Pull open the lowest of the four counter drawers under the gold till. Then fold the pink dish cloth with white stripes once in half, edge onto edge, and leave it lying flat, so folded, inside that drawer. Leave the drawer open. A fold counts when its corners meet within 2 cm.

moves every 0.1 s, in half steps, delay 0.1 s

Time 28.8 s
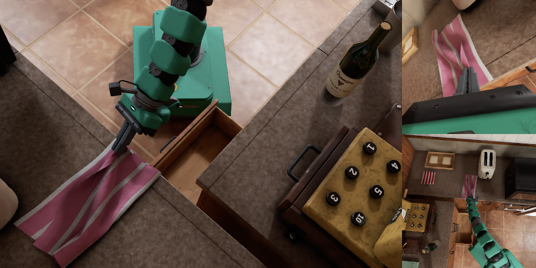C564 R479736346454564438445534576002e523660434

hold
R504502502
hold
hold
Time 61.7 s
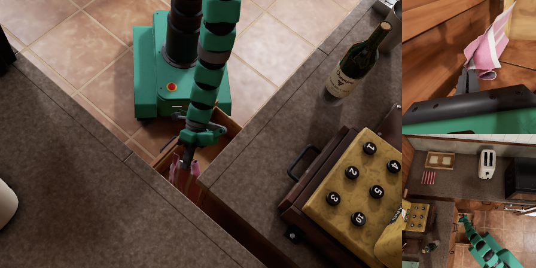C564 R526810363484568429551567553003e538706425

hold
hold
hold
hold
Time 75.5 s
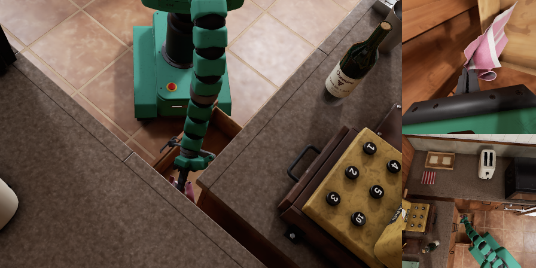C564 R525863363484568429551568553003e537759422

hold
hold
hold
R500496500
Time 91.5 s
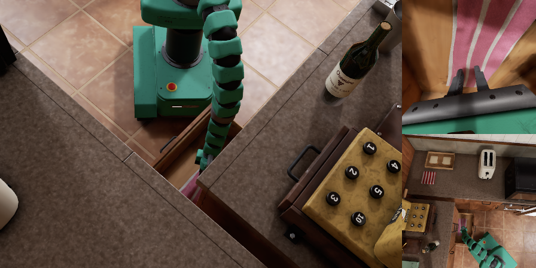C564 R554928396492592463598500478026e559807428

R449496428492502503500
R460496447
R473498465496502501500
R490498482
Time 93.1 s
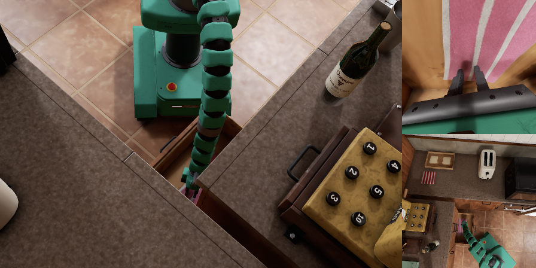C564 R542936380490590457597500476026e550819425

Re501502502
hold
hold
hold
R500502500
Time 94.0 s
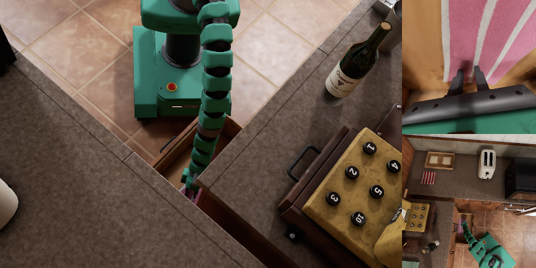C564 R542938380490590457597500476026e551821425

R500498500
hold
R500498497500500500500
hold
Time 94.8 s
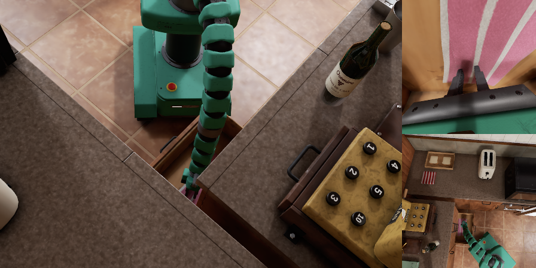C564 R542938379489590458597500476026e551821426

R500500497500500500490
R500500497498500501492
R500500497498500501493
hold
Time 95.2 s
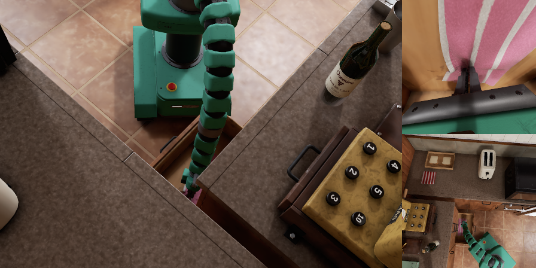C564 R542938379489590458597501476005e552822426

R502500499500500500495
hold
hold
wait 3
R497488502499506498500
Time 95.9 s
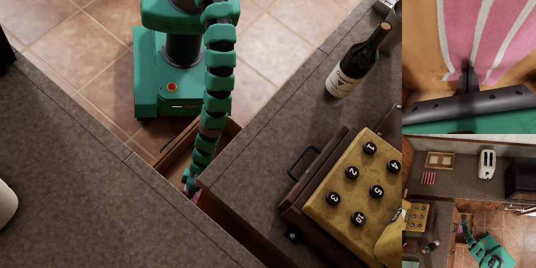C564 R542938379489590458597501476002e553822426

R493478505499512498500
R486476508500520500500
R482486513501526502500e534496517
R482492515501528502500e526502513
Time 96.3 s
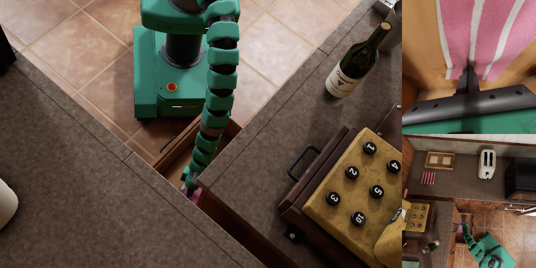C564 R540935381485590459594500466002e554819426

R485498513500524500500e504500499
R495506506498516501500
R502512499
R506510498500502500500
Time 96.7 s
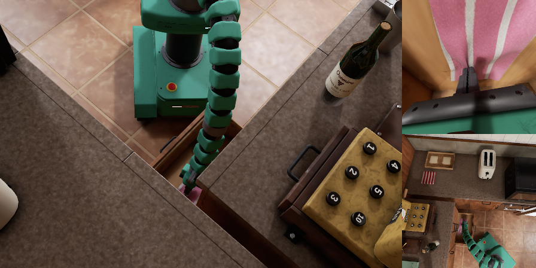C564 R538936382479590462588500452002e556819427

hold
hold
hold
R500482500500502500500
R497468502500506500500
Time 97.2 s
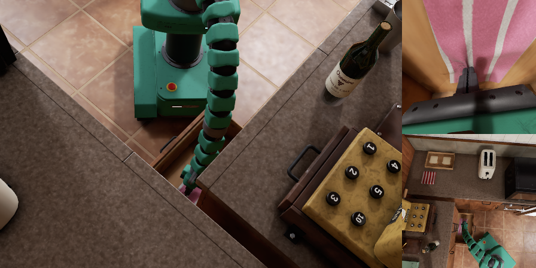C564 R538937382479590462588500452002e556821426

R489470508500510500500
R482482515500514500500
R481500518501514502500
R485514513501512502500
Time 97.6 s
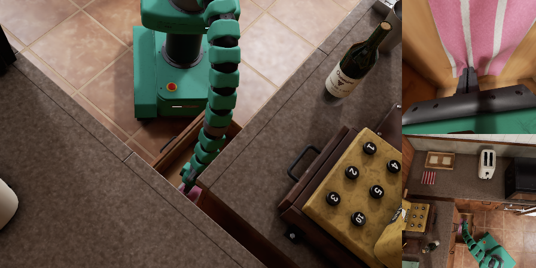C564 R536932383477590463584500446002e556816426

R493522505500508500500
R500522500
R506512498
hold
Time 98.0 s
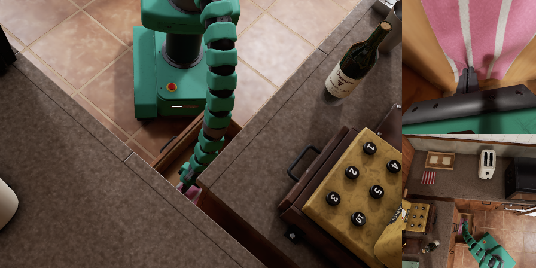C564 R535937385474590465581500441002e555820426

hold
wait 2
R500498500
R500498500500500500524
hold
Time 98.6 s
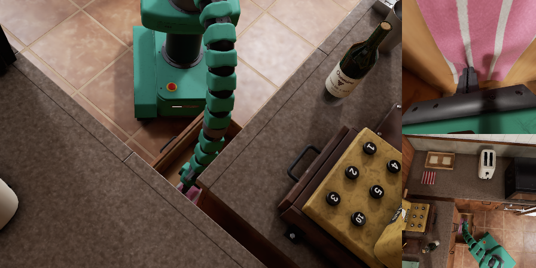C564 R535937384474590465581500441002e555821426

hold
hold
hold
hold
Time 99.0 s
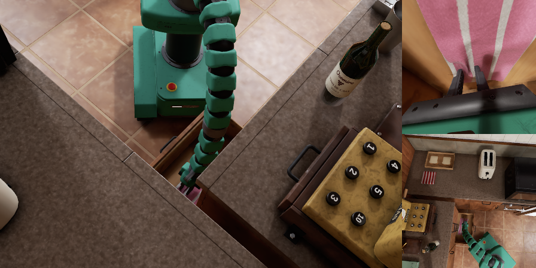C564 R535937384474590465581500441026e555821426

R500486500
R500466500500498500500
R502454499502492499500
R505456504505482497500
R510462508507474495500e475456488
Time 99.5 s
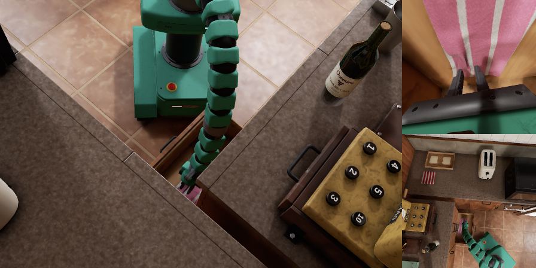C564 R536932384476590464583500444026e555815425

R515464504507470495500e463452482
R508472504505472497500e462466485
R507480503505480497500e473480490
R504488502503488498500e484488494
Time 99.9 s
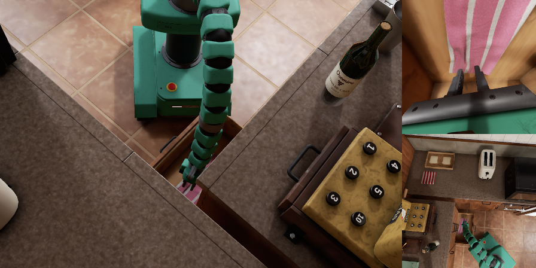C564 R538925385485592464592500461026e549806423

R501494502
hold
hold
R501490509503494500534
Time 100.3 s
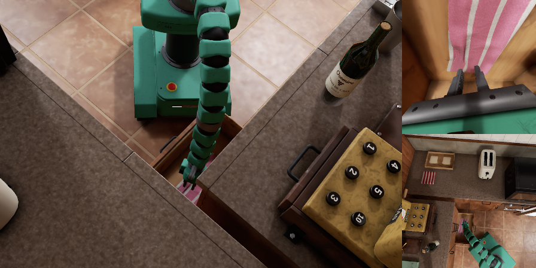C564 R538924385488593464594499466026e547804422

R504482517504488502500
R507472524505480504500
R514466530509472506500
R513458532509468506500
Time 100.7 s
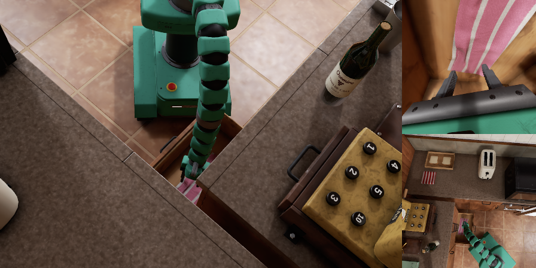C564 R540920389490594466597502477060e547800422

R516456533509466506500
R516456533509464506500
R517458535508464504500
R516456533508462504500
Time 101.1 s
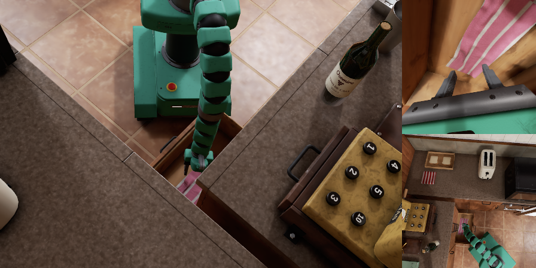C564 R543912395493595470600507499060e547790423

R516460533508462504500
R517462535508464501500
R519462533507464500500
R518466529507466500500
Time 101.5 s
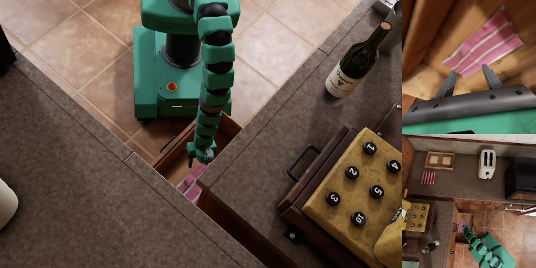C564 R546903404499597474595509529060e548780425

R517472527507470500500
R512476521504478499500
R509482513502486499500
R505492507502492499500
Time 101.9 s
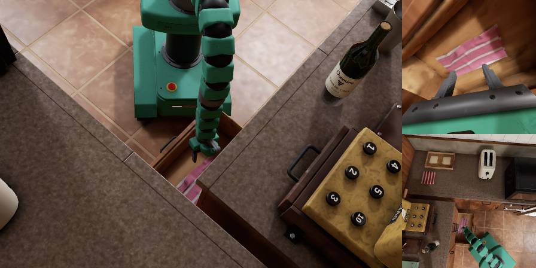C564 R549898409504597477588507547060e546774426

hold
R500498500
hold
hold
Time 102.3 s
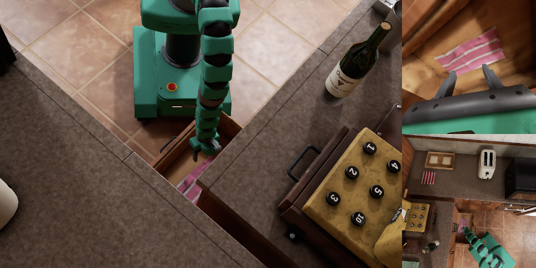C564 R550897409505597478586507550060e545773426

hold
hold
hold
hold
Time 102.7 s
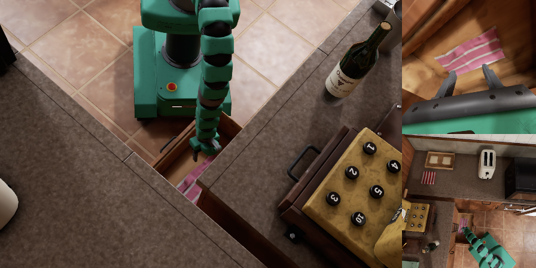C564 R550897409505597478586507550060e545773426

hold
hold
hold
hold
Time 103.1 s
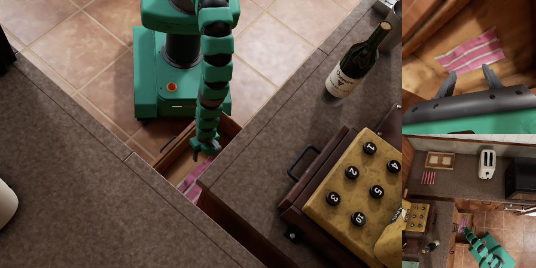C564 R550897409505597478586507550060e545773426

done
